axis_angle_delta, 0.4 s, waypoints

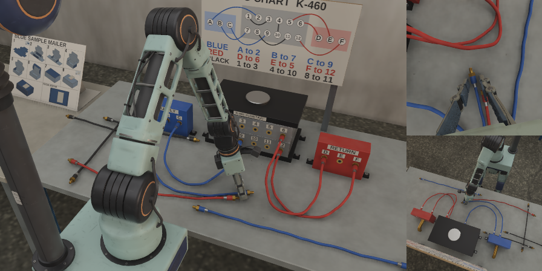R 450 -141 874, 12 -24 -96, -89 -45 0, 29. Base. Camera -428 -351 1782, 74 29 -61, 37 -93 0

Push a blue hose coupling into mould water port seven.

rotation: -0.01 0.33 0.94 0.3; gripper: 0.0
base: 0.0 0.1 0.0
